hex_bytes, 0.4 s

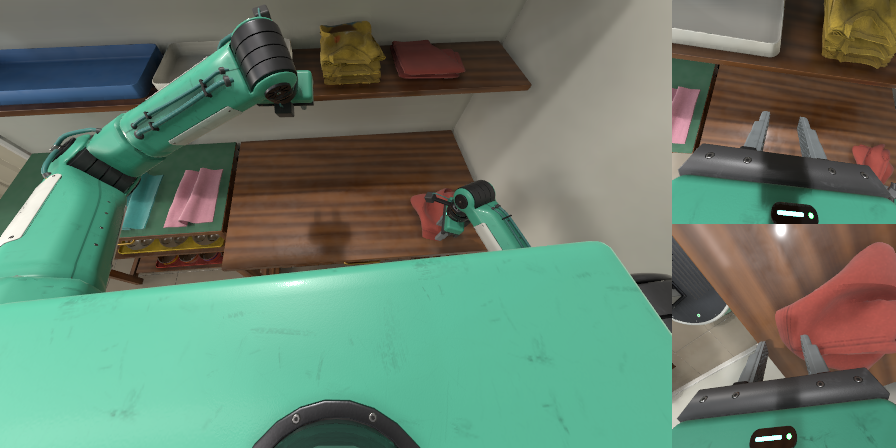R 356 696 323, -1 100 0, 29 0 96, 46. L -100 338 477, -1 76 65, 100 0 2, 40. Base. Camera 1527, 0 89 45, 100 0 0

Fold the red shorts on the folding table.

7EF7FF85D800800800941800800800800800800A3D800800800
